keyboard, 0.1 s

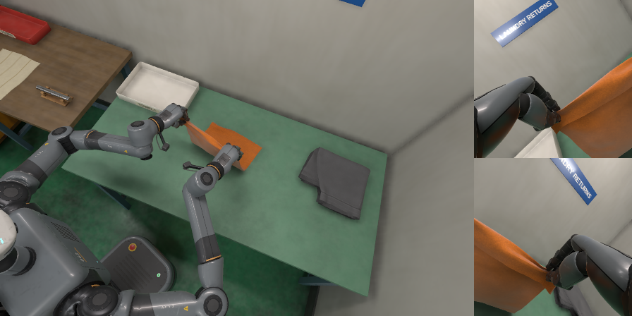R 47 882 445, 31 86 40, 52 -51 68, 0, tips 15 35 124, 24 52 125, 6 52 126, -13 47 121. L -145 886 598, 30 86 40, -52 50 -69, 0, tips 17 -36 124, 24 -53 126, 6 -52 125, -13 -48 121. Base. Camera 1162, 7 90 44, 100 -8 0

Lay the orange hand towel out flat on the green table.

R> d7 r16 w11 i1 l1 x1 L> d8 r15 w13 i1 l1
